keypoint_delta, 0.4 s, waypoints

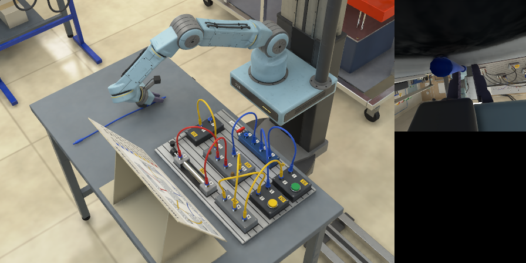R -222 1383 1431, 64 64 42, -54 0 84, 20. Base. Camera 1398, -4 74 67, 100 5 0

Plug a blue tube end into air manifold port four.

R500501500495501509506501492
